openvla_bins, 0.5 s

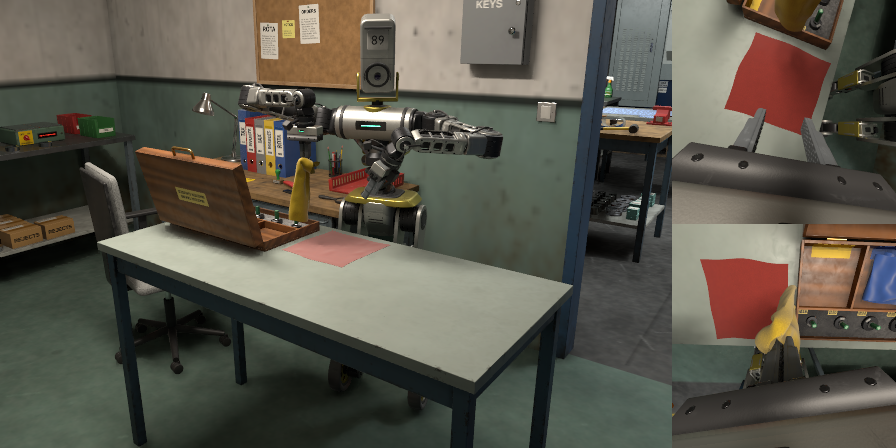R -102 -209 1976, 1 95 30, -91 -11 39, 3. L 109 -100 1871, -44 73 53, 53 -27 81, 49. Base. Camera 680, -1 -95 -30

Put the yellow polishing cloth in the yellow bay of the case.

128 127 127 128 128 128 10 129 128 128 129 127 128 113 128 128 108
